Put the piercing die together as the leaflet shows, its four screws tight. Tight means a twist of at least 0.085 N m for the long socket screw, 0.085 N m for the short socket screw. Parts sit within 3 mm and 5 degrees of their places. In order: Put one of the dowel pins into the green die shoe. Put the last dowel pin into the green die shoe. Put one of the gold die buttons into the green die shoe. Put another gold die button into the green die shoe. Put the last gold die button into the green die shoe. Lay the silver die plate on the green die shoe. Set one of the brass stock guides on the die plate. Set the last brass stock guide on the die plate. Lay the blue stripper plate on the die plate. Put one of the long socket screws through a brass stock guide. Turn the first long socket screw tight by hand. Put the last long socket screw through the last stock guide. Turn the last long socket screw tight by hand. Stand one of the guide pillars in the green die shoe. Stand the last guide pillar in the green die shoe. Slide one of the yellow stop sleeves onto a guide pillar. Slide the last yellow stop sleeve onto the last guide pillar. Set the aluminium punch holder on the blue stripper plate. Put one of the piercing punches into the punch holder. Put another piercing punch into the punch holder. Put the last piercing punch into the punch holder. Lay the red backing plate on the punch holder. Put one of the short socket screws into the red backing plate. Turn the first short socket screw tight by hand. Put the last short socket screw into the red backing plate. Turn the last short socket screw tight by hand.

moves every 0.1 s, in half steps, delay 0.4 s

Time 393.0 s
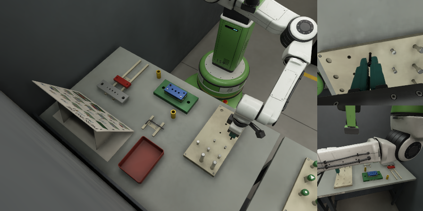C558 R566728353499600500439499421009e617643413

R430496586e492496491
R430498586e490498487
R430500586e484504481
R430500586
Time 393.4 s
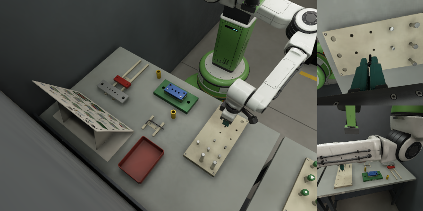C558 R557719365500600500439500421009e619635414

R430498586
R430498586
R429500587
R430502586
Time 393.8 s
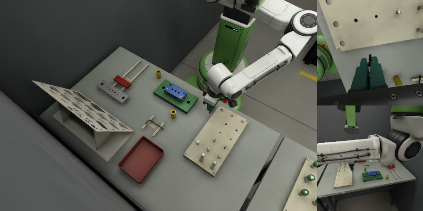C558 R540719386500600500439500421009e616636410

R435504579
R445508568
R462514549
R479518527
